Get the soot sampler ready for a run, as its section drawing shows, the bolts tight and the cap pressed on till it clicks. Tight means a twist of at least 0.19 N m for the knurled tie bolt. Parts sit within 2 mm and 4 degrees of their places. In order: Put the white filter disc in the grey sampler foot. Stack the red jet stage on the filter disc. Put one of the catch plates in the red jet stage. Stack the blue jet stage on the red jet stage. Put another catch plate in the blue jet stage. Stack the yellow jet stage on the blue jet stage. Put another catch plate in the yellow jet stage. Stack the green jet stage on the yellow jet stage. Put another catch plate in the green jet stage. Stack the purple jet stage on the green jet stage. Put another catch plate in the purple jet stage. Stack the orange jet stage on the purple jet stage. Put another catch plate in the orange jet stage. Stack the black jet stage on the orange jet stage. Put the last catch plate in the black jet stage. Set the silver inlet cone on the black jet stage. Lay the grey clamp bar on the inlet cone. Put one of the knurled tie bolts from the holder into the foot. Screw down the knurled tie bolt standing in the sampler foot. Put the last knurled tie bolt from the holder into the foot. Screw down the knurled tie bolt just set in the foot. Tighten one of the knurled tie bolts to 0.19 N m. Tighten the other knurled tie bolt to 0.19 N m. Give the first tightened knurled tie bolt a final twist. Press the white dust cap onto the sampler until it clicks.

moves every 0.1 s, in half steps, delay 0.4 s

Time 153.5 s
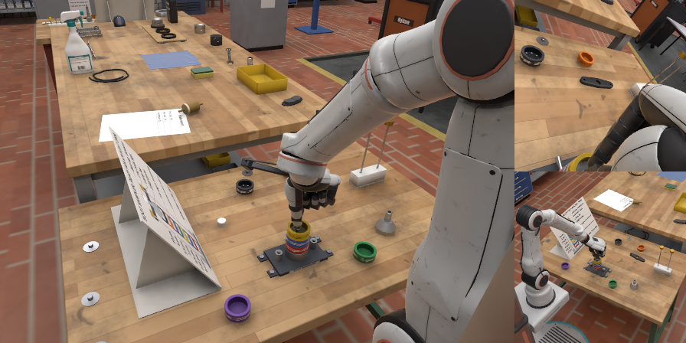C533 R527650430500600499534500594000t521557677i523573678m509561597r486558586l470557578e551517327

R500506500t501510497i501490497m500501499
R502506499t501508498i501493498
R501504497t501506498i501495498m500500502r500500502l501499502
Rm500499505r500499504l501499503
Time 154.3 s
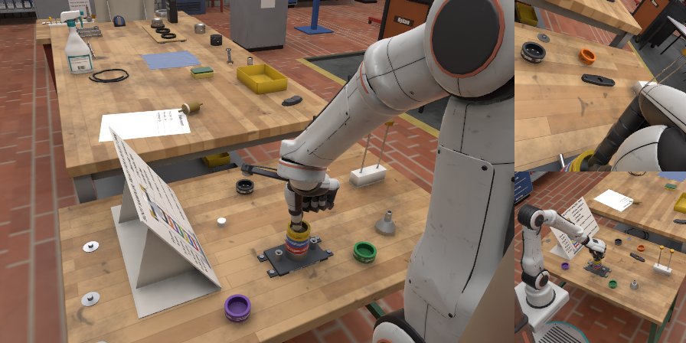C533 R527653430500600499534500594000t521556677i524573678m509563593r486560583l469558575e550517330

Rt501504499i500501500m500500503l500499502
Rm500500502r500500502l500500502
Rt501511497i501492497m500500499r500500499l501500500
Rt501504499i500501500
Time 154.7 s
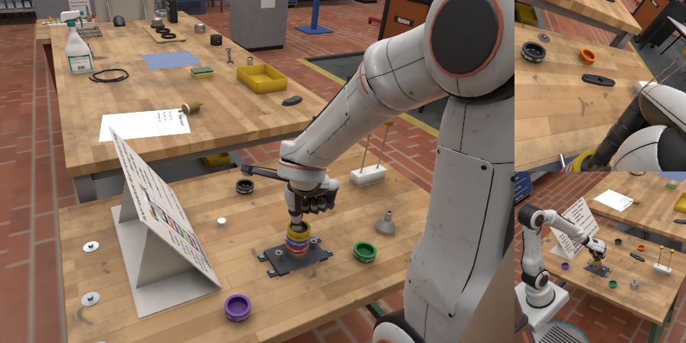C533 R527653430500600499534500594000t521556677i524572678m509562601r486558591l470556581e550517330

Rt501511497i501493498m500500497r500500497l500500498
R501502497i501493498m500500496r500501496l500501497
Rm500500496l500500497
R504500498t501505499i500500499m500500499r499500499l500500499
Rt501505499i500499500m500500503r500499502l500500502
R504500498t502513496i502490497r500499503l500500502
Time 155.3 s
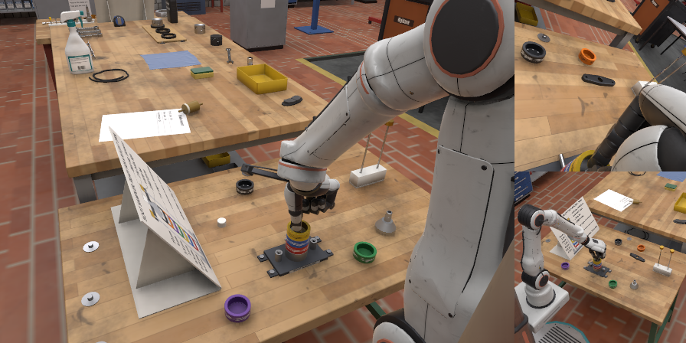C533 R528653430500600499534500594000t521555677i524572678m509562601r486557590l470556582e550517330

Rt501511497i501492497m500500499r500501499l500500499
Rt500504499i500498500m500500497
Rt501503499i500501500m499500500r500501500l501500500
Rt501511497i501492498m500500501r500500501l501500500
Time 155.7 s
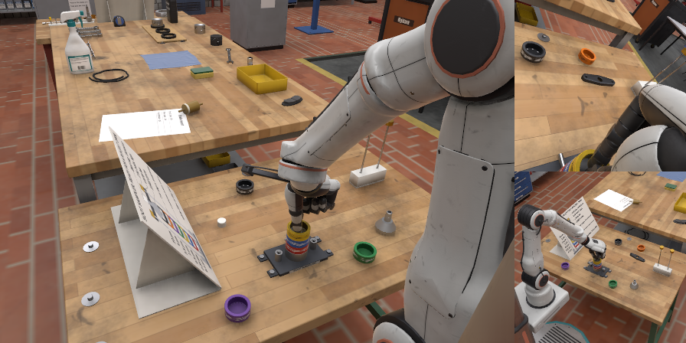C533 R528653430500600500534500594000t521556678i524572678m509562599r486558588l470556580e550517330

Rm500500499r500500499l501501499
R502498499m500500497r500500497l500501498
R502494499t501505498i500498499m500500499r500500499l500500499
R502486499t501506498i500497499m500500502r500500502l500499501
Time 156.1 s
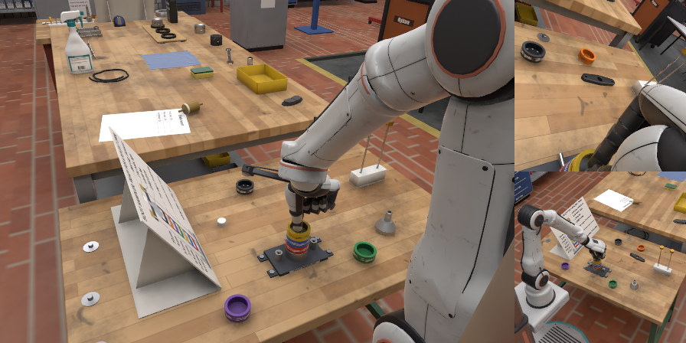C533 R528653430500600499534500594000t521556678i524573678m509562599r486558588l470556580e550517329

R499478498t501508498i501494498l500499502
R499472498t502512497i502489497m500500498r500500499l500501499
R500472500t502510497i502490497m500500496r500501496l501501497
R500476500t501506498i501494498m500500496l501501497
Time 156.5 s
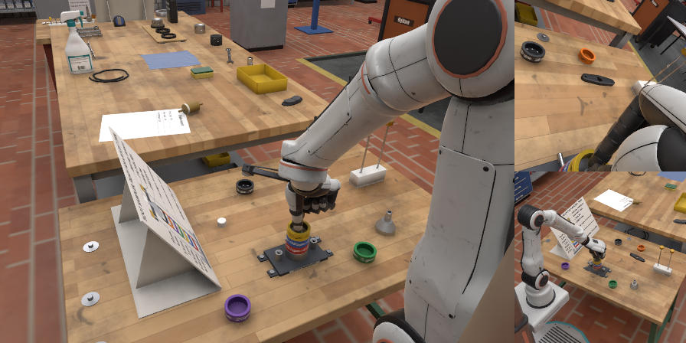C533 R528653430500600499534500594000t520557677i523574679m509562598r486558587l470557579e550517329

R500480500t501502499i500498499m500500501r500500501l501500501
Rt501505498i500495498m500500504r500499504l500499503
R502496499t501510497i501491497m500500503r499499502l500499502
Rt502512496i502488496m500501497r499501497l500501498
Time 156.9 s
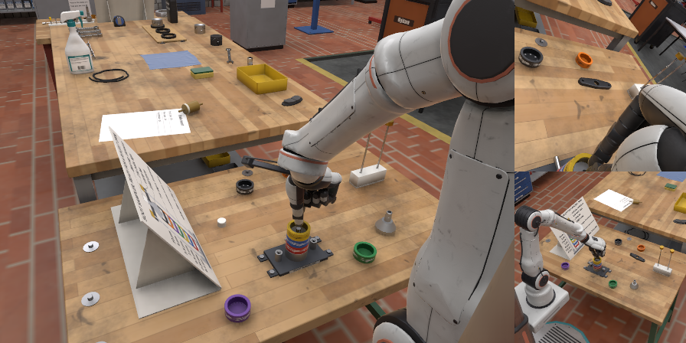C533 R528648430500600500534500594000t520559677i524575679m509562597r486558587l470557578e552516325

Rm500500496r500501496l501501497
Rm500500496r500501496l501501497
Rm500500496r500501496l500501497
Rm500500496l500501497
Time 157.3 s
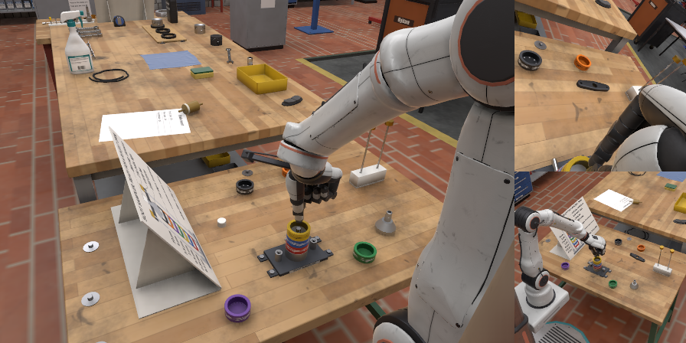C533 R528645430500600499534500594000t520558677i523575679m509562599r486558588l470556580e553516323

Rm500501496r500501496l500501497
Rm500501497r500501497l500501498
Rr499502498
Rm500501499
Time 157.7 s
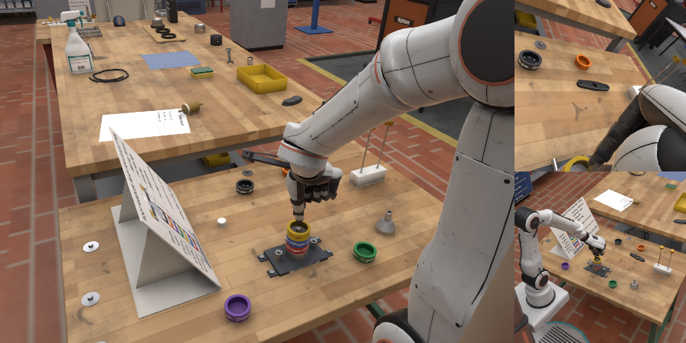C533 R528645429500600499534500594000t520559677i523574679m509562594r486559584l470558576e553516323

hold
hold
Rr500500499
hold
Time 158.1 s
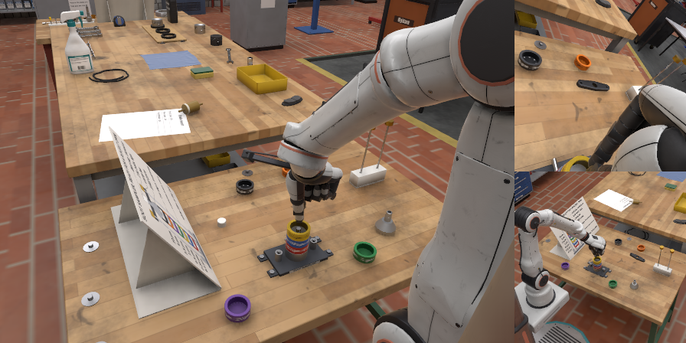C533 R528645430500600499534500594000t520559677i523574679m509564589r485561580l469559573e553516323

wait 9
R509498500500502500500t502510497i502490497
R519498501500504500500t501495500i500504500m500498504r500499502l501498503
R535498501500510500500t501478501i498524501m500496508r500498505l502496506
R549498502500514500500t501463501i498533501m500498515r500497512l501498508
R562498500500518500500t500468500i498532500r500498511l500499506
R572498502502520499500t500479499i499519498r500499507l500499503
R576502501502522499500t500493499m500501502r500500503l500500502
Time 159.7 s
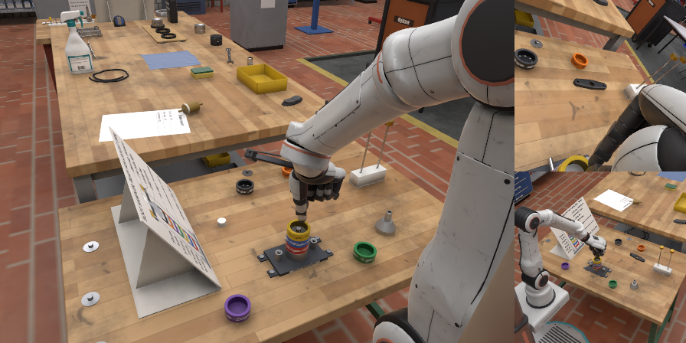C533 R530645430500600499536500593000t521557677i524576679m509563592r486560581l469558574e553516323

R574510502502522499500r500500502l501500502
R572520502499520498500i500501500l501500503
R566528500499518498500
R562534500501518497500
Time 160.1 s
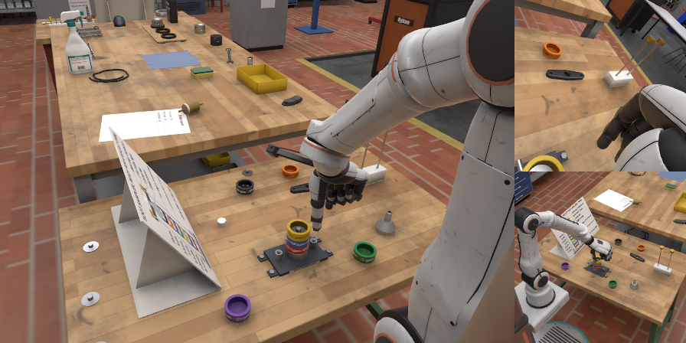C533 R544645431500600500548500588044t521521677i521611678m509562605r486557592l469556581e554516322

R561540498501518497500
R558544498501516497500
R552546499501514497500
R537546498501510497500
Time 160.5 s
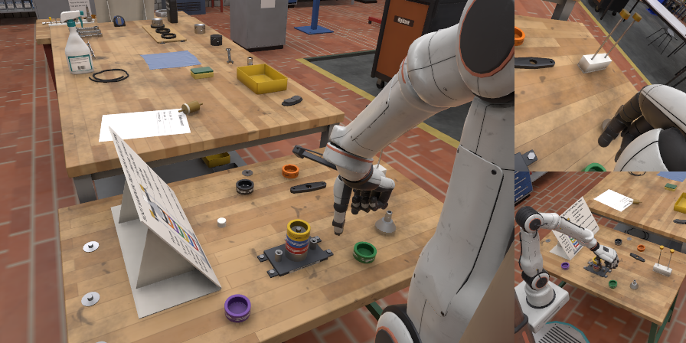C533 R559650431499600499560501580046t521520677i521613678m509562605r486557594l470556584e554516325

R522546499501506497500
R509536500
R502522499
R499510498
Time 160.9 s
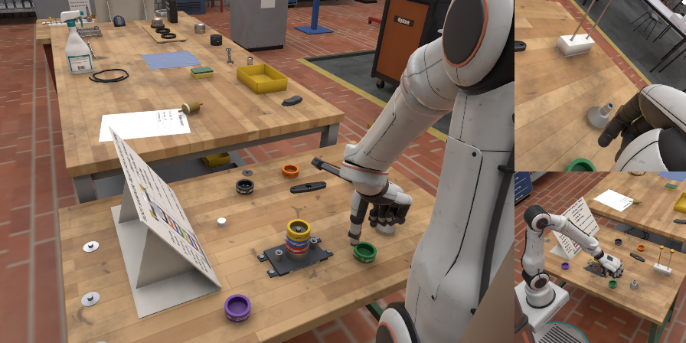C533 R571660431499600499569501572046t521520677i521613678m509562605r486557594l470555584e555518335

hold
hold
hold
R500506500
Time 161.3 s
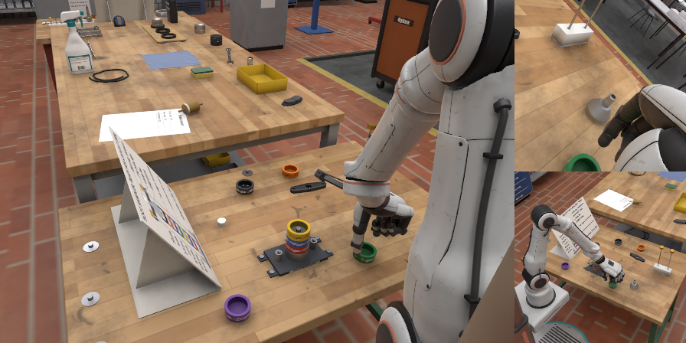C533 R573667431500600499570501571046t521520677i521613678m509562605r486557594l470555584e555520342

R500514500
R500522500
R500524500
R500524500
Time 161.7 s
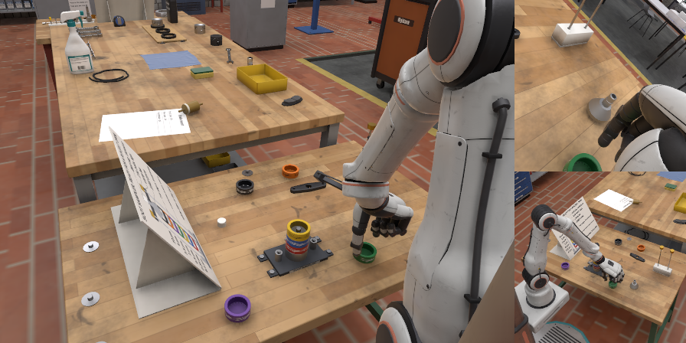C533 R573667431500600499570500571046t521520677i521613678m509562605r486557594l470555584e555520343

R500522500
R500516500
R501510497
R501504497
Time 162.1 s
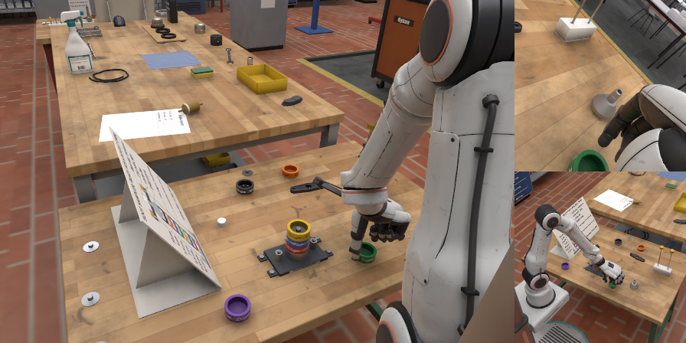C533 R573672431500600499570500571046t521520677i521613678m509562605r486557594l470555584e555521347

hold
hold
Rt500506500i500495500
hold
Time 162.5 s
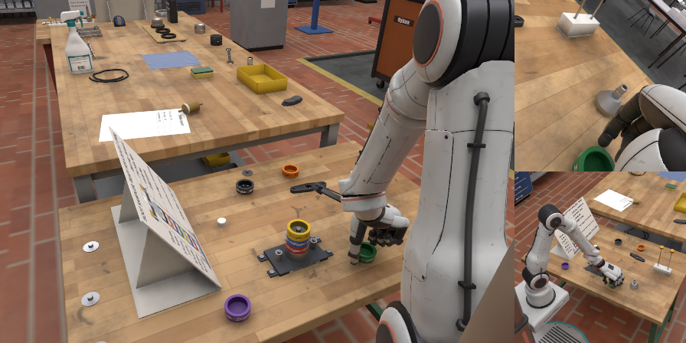C533 R573675431500600499570500571046t521520677i521613678m509562605r486557594l470555584e555523351

Ri500495500
Rt500505500i500495500
Rt500504500i500495500
Rt500504500i500495500
Rt500500499i500495500
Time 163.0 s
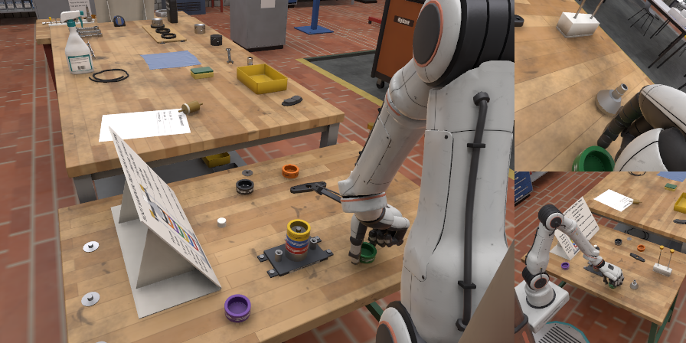C533 R573675431500600499570500571039t522525677i521609678m509562605r486557594l470555584e555523351

Rt500502500i500499500
Rt500507499i500494499m500500498r500500498l500500499
Rt501513498i501490498m500499495r500500496l500500496
Rt501514498i501488498r500500496l501501496
Rt501514498m500500495r500500496l501501496
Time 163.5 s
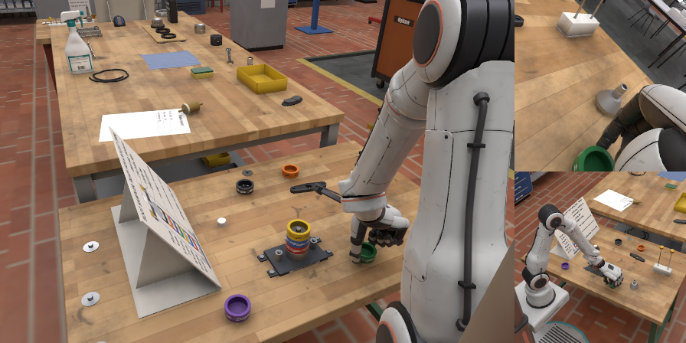C533 R573675431500600499570500571034t521527677i521604678m509562605r486557594l470555584e555523351

Ri502488498m500500495r500500496l501501496
Rr500500496
Rm500500496r500501496l500501497
R500496500m500500496r500501496l500501497
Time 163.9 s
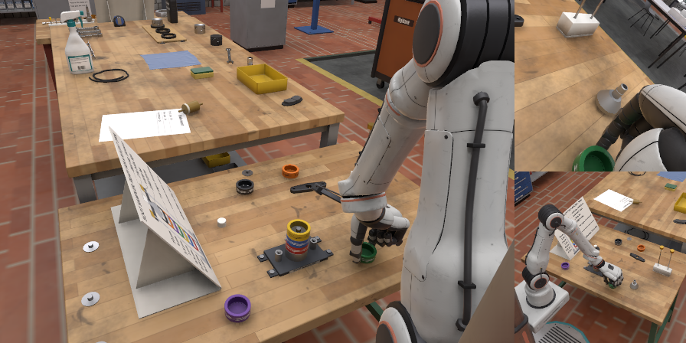C533 R573675431500600499570500571031t522529676i521603678m509561601r486557590l470556581e555523351

R500490500
R497480499m500501496r500501496l500501497
R497466499
R497450499500498500500
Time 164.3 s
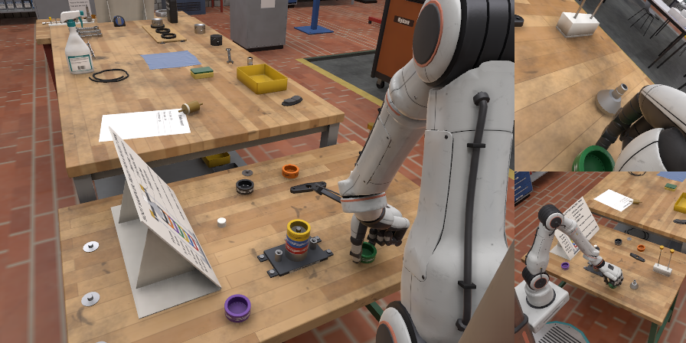C533 R573675431500600499570500571031t521530677i522603678m509561595r486558585l470557576e555523351

R495438498500496500500m500502498r499502498l500501499
R492430498500496500500
R492426498500494500500
R483428498498492501500
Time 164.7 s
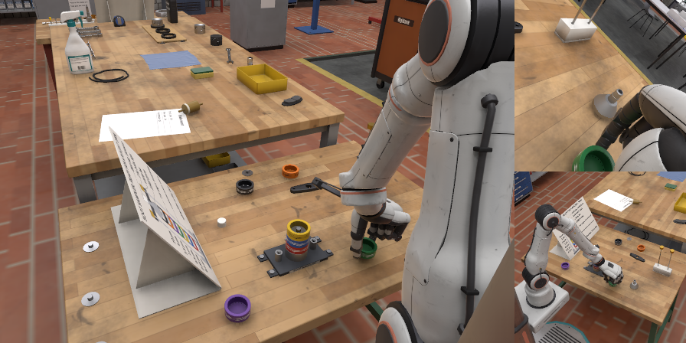C533 R572670432500600500570500571032t521530677i522603678m509562591r486559581l469559573e555521347

R467432498498488501500
R449448498498484501500
R437468498498480501500
R428484498498478501500
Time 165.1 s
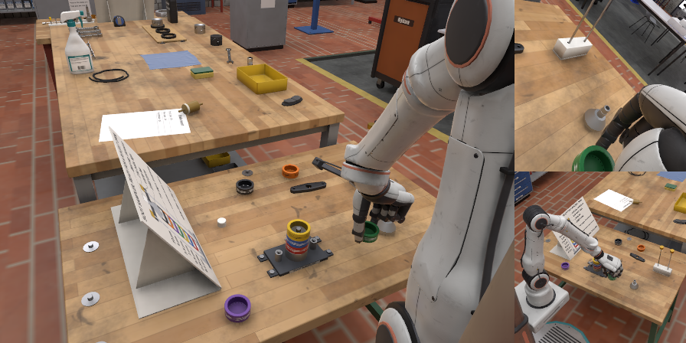C533 R570655431501600500567499574032t521530677i522603678m509564589r485560580l469559572e555517333

R421490498499478503500
R423494497499478503500
R423494497499478503500
R426498498499480503500
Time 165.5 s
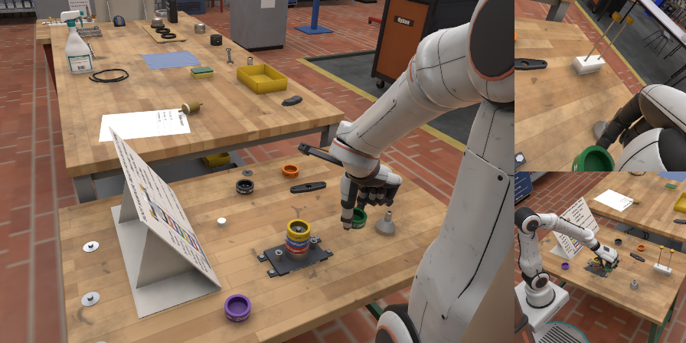C533 R559646431501600500558500582032t521530677i522603678m509564589r485560580l469560572e555516323

R426502498501480502500
R437510498501484502500
R451516498499490503500
R468516500499494503500
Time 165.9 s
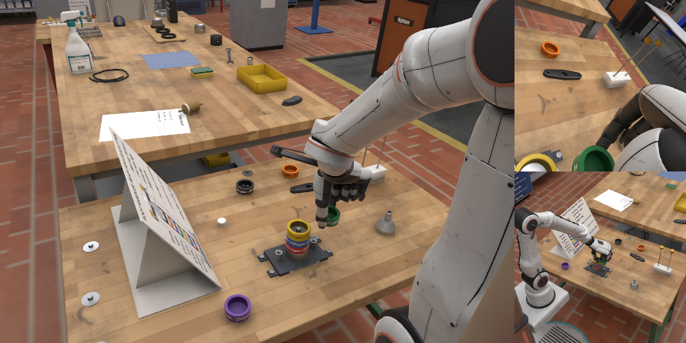C533 R542644430501600500544500590032t521530677i522603678m509564589r485560580l469559572e554516321

R481510499
R491504500
Rt502513498i500488498r500501499
hold
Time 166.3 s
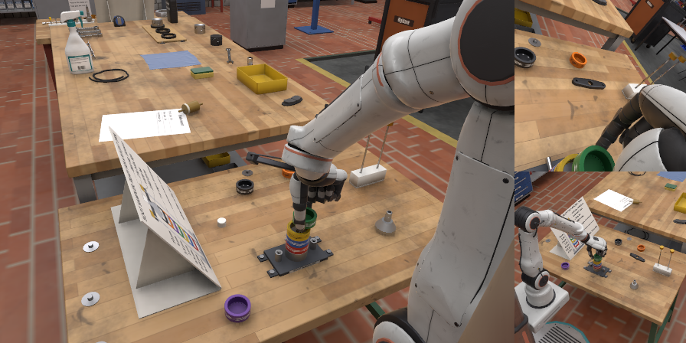C533 R530647430501600500535500594032t521530677i522603678m509564589r485560580l469560572e553516323

hold
R501502497
R501504497
R503506496
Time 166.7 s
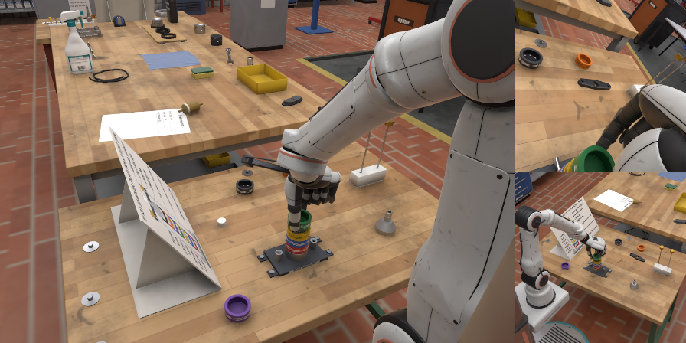C533 R528648430500600500534500594032t522530677i521603678m509564589r486561580l469560572e552516325

R504506498
hold
R502502499
hold
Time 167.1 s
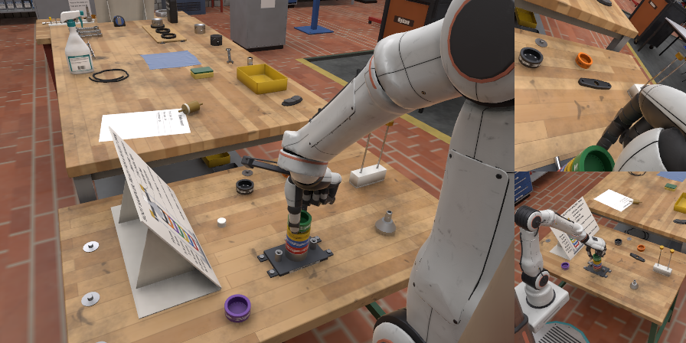C533 R528649430500600500534500594032t522530677i521603678m509564589r486561580l469559572e552516325

R502502499
R500502500
R501502497
R501502497
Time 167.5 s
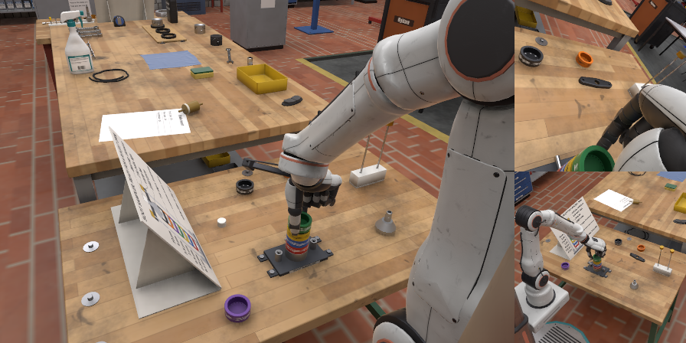C533 R528650429500600500534500594032t522530677i521603678m509564589r486561580l469559572e551516326

hold
R500500500t500512498i502487498
hold
hold
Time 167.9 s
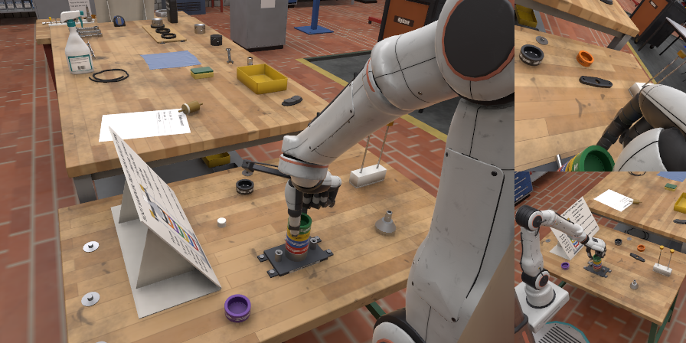C533 R528651429500600500534500594032t522530677i521603678m509564589r486561580l469559572e551516327

hold
Rt500506499i501494499
Rt501500500i499500500
Rt500499500i500501500
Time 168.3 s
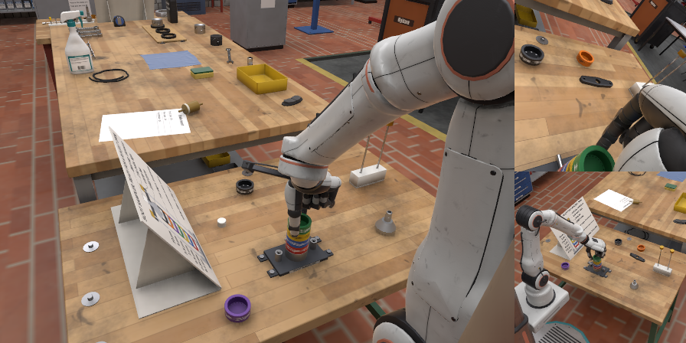C533 R528651429500600500534500594032t522530677i521603678m509564589r486561580l469559572e551517327

Rt500498500i500502500
R502500499t500498500i500502500
Rt500497500i500502500
Rt500494500i500505500m500498506r500497504l501498504
Rm500497510r501495505l500498504
